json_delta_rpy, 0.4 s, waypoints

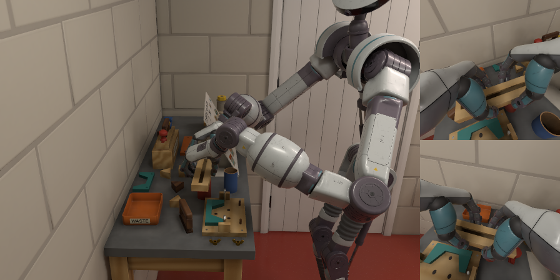R 643 173 156, 7 40 -91, 98 -18 0, 56, tips 20 18 153, 29 93 155, 6 94 155. L 653 235 152, -9 -37 -92, -99 17 2, 52, tips 21 -19 153, 30 -91 154, 6 -92 155. Base. Camera 692 1511 815, -5 -92 -39, -100 5 0

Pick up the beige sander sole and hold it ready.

{"right": {"position": {"x": 0.8, "y": -4.5, "z": 10.3}, "rotation": {"roll": -0.4, "pitch": 0.0, "yaw": -0.5}, "grip": 0.53, "thumb": {"thumb_x": 0.7, "thumb_y": -4.3, "thumb_z": 0.0}, "index": {"index_x": 0.2, "index_y": 5.8, "index_z": 0.0}, "middle": {"middle_x": 0.0, "middle_y": 5.8, "middle_z": -0.2}}, "left": {"rotation": {"roll": 0.0, "pitch": -0.1, "yaw": 0.1}, "grip": 0.31, "thumb": {"thumb_x": 2.3, "thumb_y": -31.9, "thumb_z": -7.1}, "index": {"index_x": -0.4, "index_y": 21.5, "index_z": -5.0}, "middle": {"middle_x": 0.1, "middle_y": 12.5, "middle_z": -3.3}}, "base": {"forward": 0.0, "left": -0.2, "turn_left": 0.0}}
